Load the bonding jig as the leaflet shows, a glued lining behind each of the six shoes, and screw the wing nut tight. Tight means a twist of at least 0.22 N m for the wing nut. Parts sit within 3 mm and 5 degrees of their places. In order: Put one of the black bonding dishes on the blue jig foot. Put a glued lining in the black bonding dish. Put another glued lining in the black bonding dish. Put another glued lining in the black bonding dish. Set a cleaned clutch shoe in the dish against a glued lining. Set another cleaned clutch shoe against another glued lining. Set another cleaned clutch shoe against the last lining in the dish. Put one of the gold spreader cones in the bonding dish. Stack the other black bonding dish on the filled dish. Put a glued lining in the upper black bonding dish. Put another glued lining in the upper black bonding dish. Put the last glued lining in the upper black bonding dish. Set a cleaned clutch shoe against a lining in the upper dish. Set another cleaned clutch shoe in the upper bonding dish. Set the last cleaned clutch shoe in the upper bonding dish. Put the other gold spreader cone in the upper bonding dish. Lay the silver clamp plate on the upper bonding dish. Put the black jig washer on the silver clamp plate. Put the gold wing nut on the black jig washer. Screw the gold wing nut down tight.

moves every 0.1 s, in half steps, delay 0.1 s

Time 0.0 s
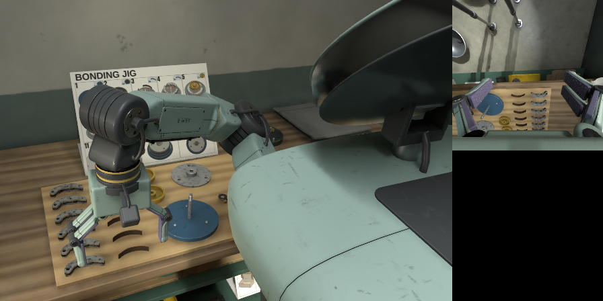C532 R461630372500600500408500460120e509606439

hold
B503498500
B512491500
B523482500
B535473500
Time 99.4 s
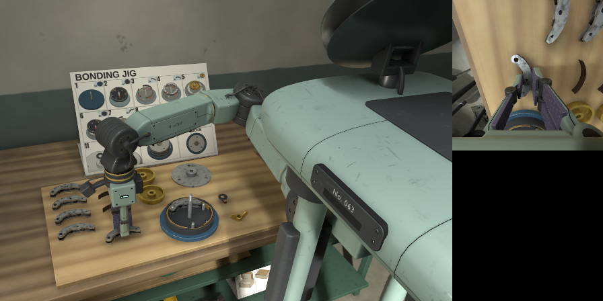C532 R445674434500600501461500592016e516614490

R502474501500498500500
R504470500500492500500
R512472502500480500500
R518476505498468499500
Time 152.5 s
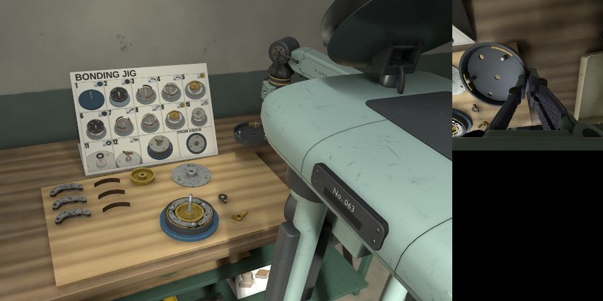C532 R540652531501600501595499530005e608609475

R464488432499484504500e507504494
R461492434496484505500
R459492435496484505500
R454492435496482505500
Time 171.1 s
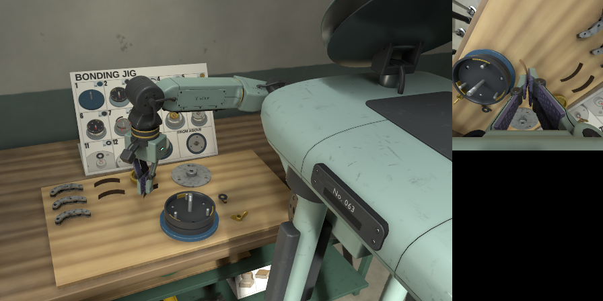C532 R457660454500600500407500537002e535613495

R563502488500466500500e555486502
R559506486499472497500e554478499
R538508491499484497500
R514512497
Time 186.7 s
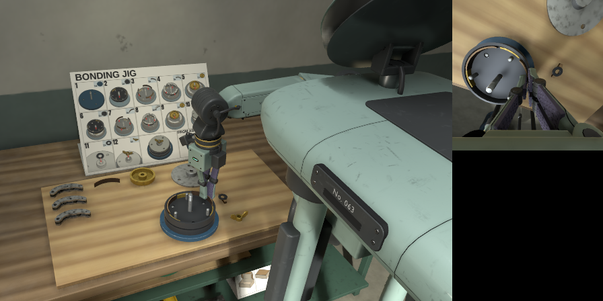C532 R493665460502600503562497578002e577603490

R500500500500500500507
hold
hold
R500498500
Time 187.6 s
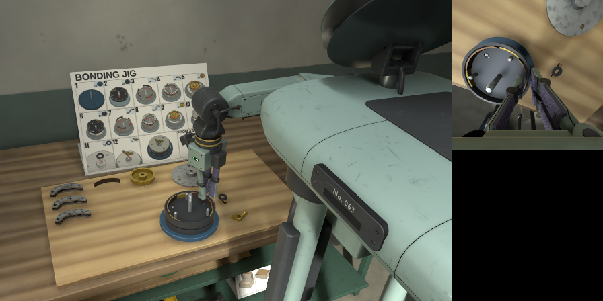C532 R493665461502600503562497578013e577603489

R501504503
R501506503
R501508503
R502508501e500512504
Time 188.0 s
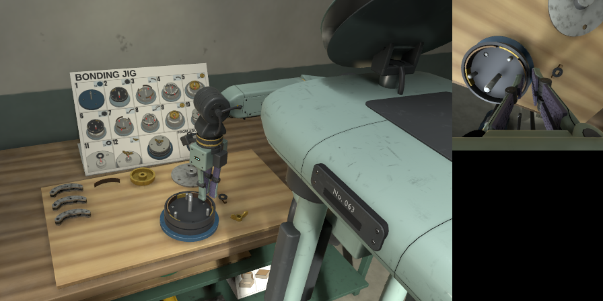C532 R493666461501600500561499579016e578605490

R500508500
R501508498
R500506500
R501502503
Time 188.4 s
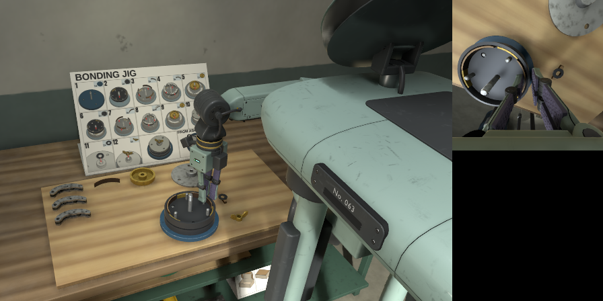C532 R493668461501600500561499579016e578607490

R502502505
hold
R503500503
hold
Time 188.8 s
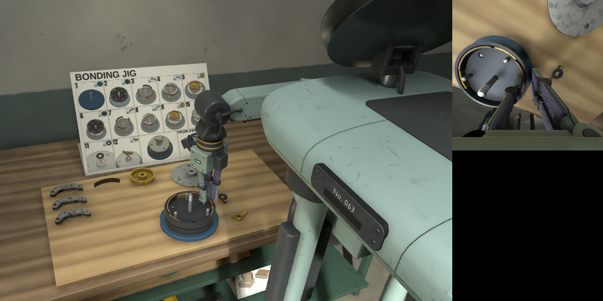C532 R493668462501600500561499579016e579607490

hold
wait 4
R499498497
hold
hold
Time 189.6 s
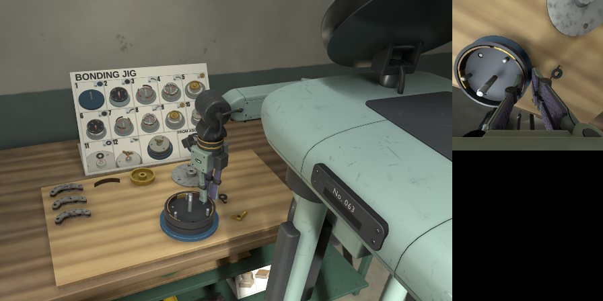C532 R493667462501600500561499579016e579607490

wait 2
R498500499
R497498497
R497494497
R499480497
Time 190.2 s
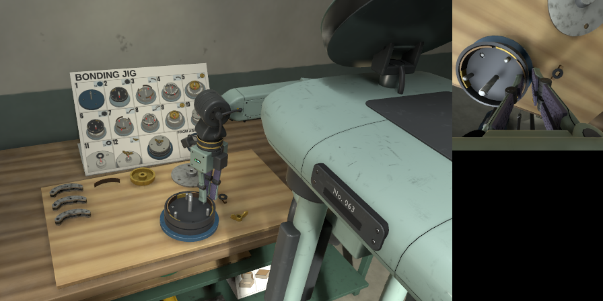C532 R493667461501600501561499579016e578606490

R498468499
R490464505498494499500
R478470513498486499500
R461484523500476500500
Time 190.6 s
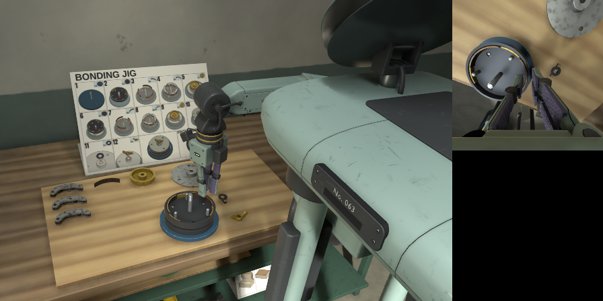C532 R492661462501600500559500581016e576604490

R445494532502468501500
R436500538500462500500
R432502538500462500500
R427506534502462501500
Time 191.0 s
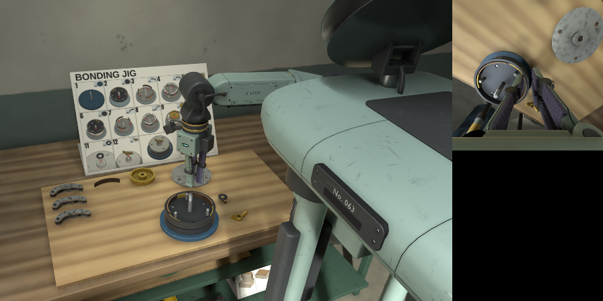C532 R480660468501600500538500592016e565607494

R422506525502462501500
R419506520502464501500
R420506518501464503500
R422506519499464502500
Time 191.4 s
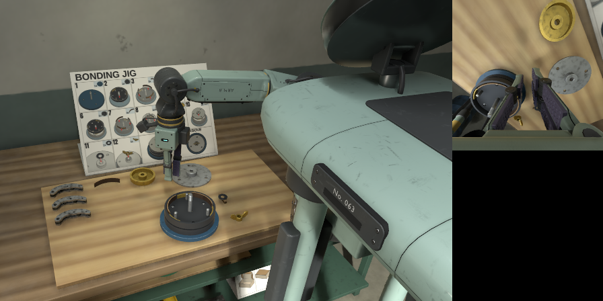C532 R464661474501600500513499599016e549609495

R420508518499464502500
R417508520502464501500
R417508521502464501500
R419512522501466503500
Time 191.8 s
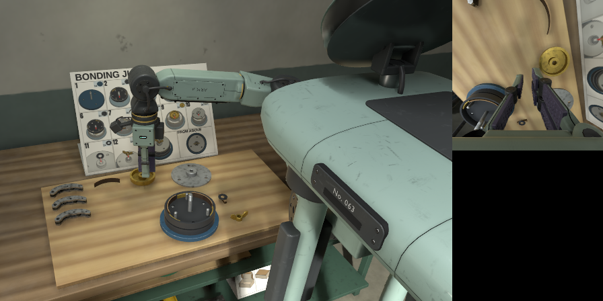C532 R447662478501600500487500599016e533612494

R420518525501466503500
R423522526501470503500
R426522525501474503500
R437528519501480503500
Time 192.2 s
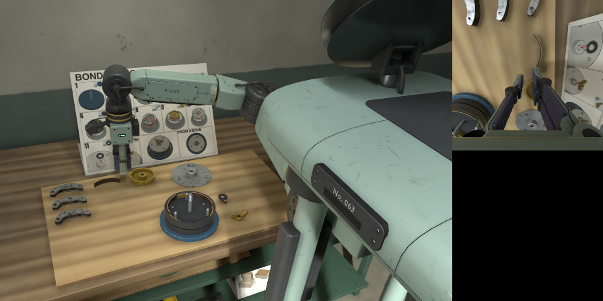C532 R431666483501600500465500593016e518615491

R453536512502486501500
R472536506502492501500
R487530501
R496522499
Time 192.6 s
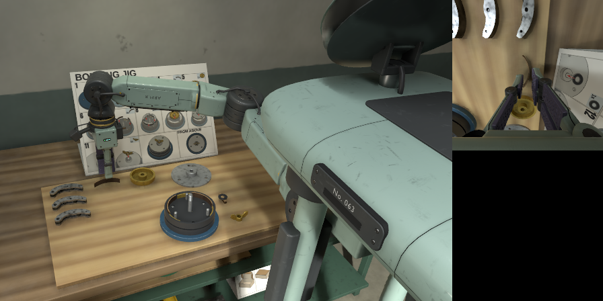C532 R423673485501600500456500590016e512619489

R500516500
R500510500
R499508502
hold
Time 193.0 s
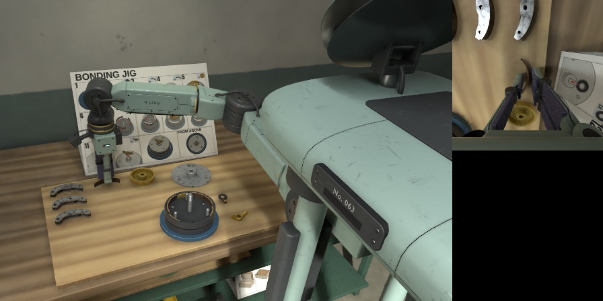C532 R422676485501600501456500590016e512620489

hold
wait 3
R501500498500500500493
hold
hold
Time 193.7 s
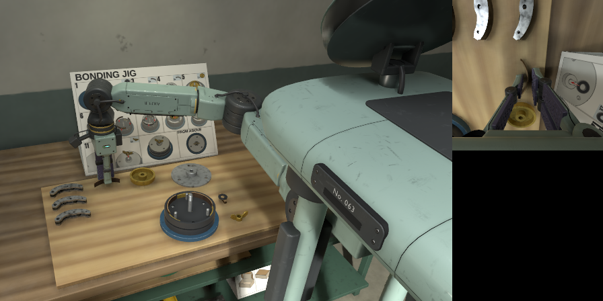C532 R422676485500600501456500590014e512620489

hold
R498498499500500500492
hold
R500500500
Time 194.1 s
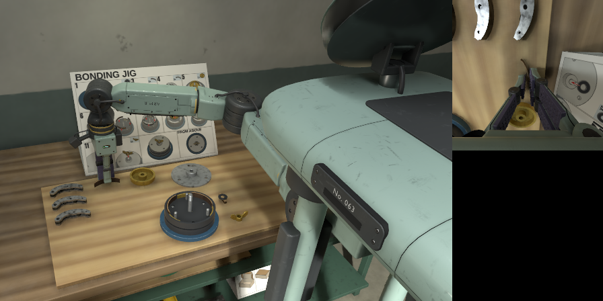C532 R422676485500600501456500590005e512620489

hold
hold
hold
hold
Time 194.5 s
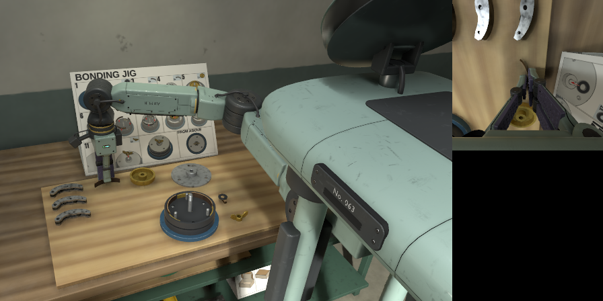C532 R422676485500600501456500590002e512620489

hold
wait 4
R498496499
R498490499
R500482500
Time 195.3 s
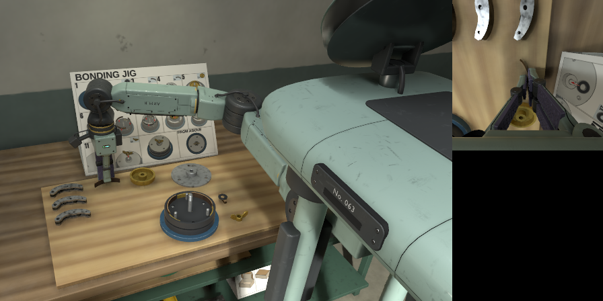C532 R422676485500600501456500590002e512620489

R503476499500498500500
R507472494500492500500
R514470486500482500500
R521472480500472500500
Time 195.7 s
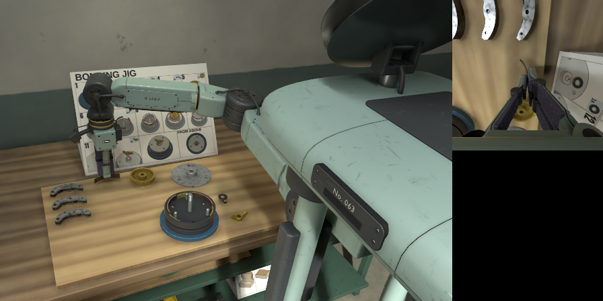C532 R423671484500600501453499588002e513617489

R525474475498464499500
R525478473498460499500
R525480473498460499500
R528486472500462500500
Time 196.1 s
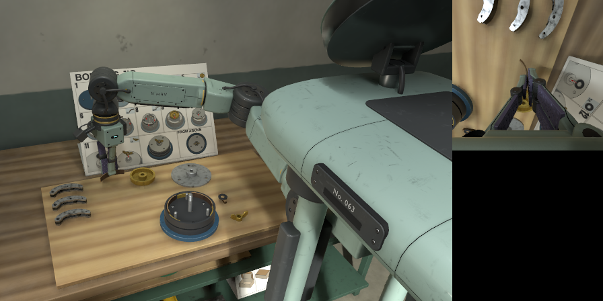C532 R427666479500600500434500575002e517616490

R530490471500462500500e522506509
R531494469498460499500
R531496469498460499500
R531492469498462499500
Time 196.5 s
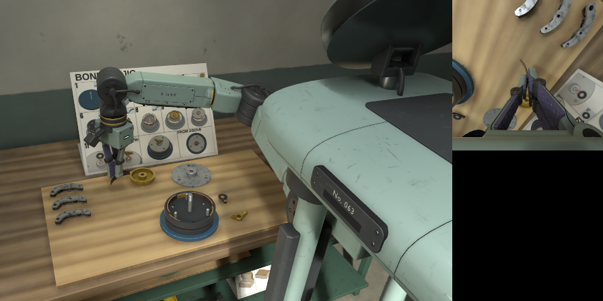C532 R434664473500600500416499554002e521616492

R534492468501462498500
R532490467501460498500
R532492467500460500500
R531492469498462499500
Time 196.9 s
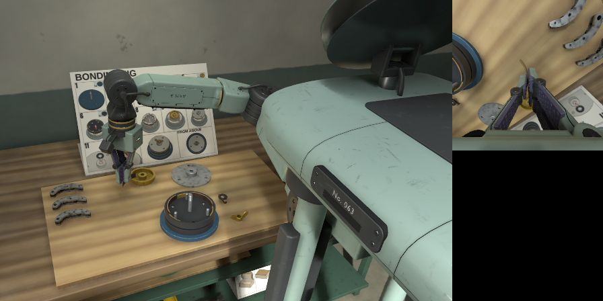C532 R441662466500600501403499524002e527616493

R531492469498462499500e518486503
R531492469499462497500e522470500
R534494468501460498500
R537496465500460500500
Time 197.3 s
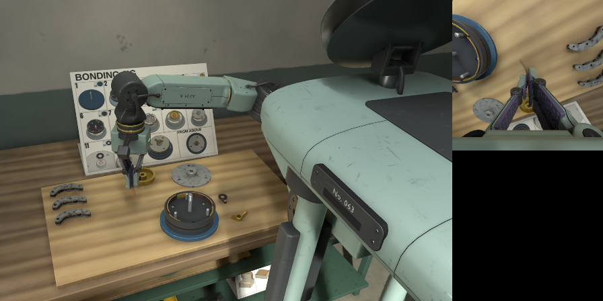C532 R447660460500600500400500500002e530613494

R543498461500460500500
R544500459498462499500
R544500459498462499500
R544500459499460497500
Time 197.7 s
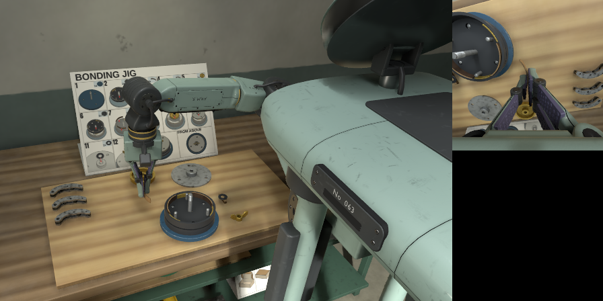C532 R455660452499600501404499472002e534613495

R543498461501460498500
R542500463500462500500e516496502
R540500462498462499500e522476498
R532500467499462497500
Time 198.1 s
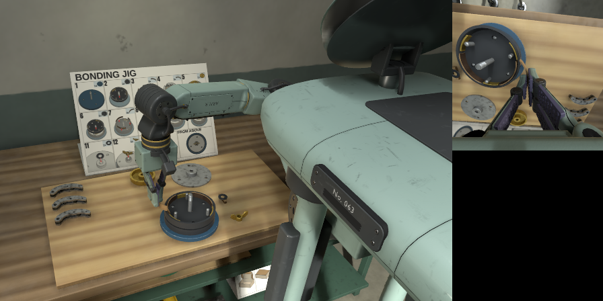C532 R464660444499600501416500446002e537614496

R523500473499460497500
R518500477498460499500
R517502479500460500500
R520500482500462500500
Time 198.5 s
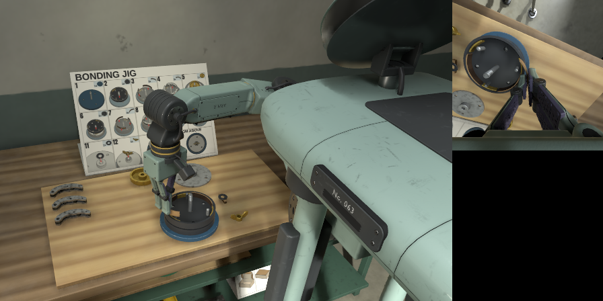C532 R471660437500600500437500422002e538614496

R522500483500462500500
R523500485500460500500e510498502
R525500486500460500500e519474496
R526500489499462497500
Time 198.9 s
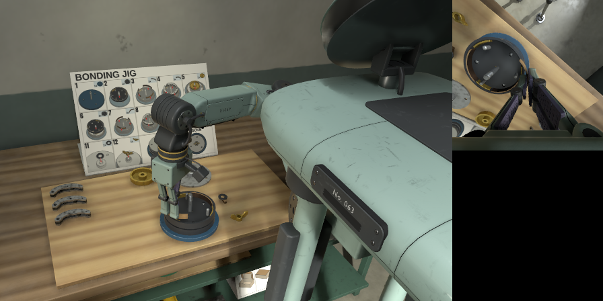C532 R475660434500600500462500408002e540613496

R527500491498462499500
R528500494500460500500
R527500496500462500500e516508504
R525500501501462498500e530486501
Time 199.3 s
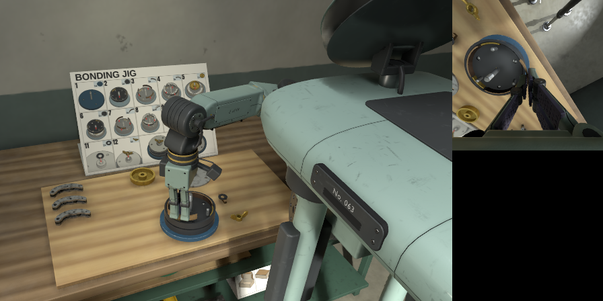C532 R481659432499600500489500401002e543615497

R524500509500460500500e537488499
R525500512500460500500
R523500513498462499500
R520502514501462498500
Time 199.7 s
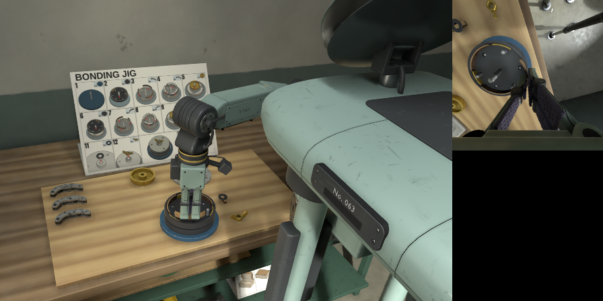C532 R486659434500600500517500401002e550616497

R517504517501464498500
R511508511500476500500
R504512506
R500512500
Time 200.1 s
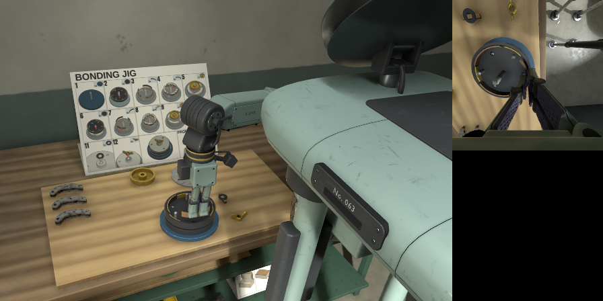C532 R489660437500600499537499407002e552620498

R500508500
hold
hold
hold
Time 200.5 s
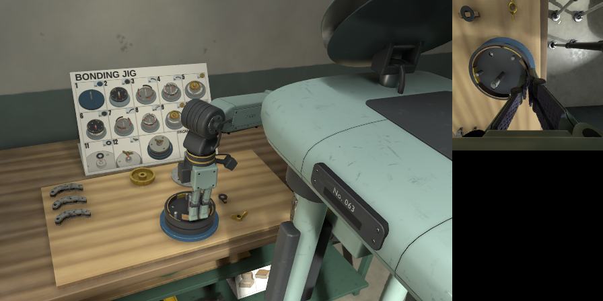C532 R489662437500600500537500407002e552622498

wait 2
R500502500
R499502497502500501500
R499504497
R499506497
R501510498500502500500
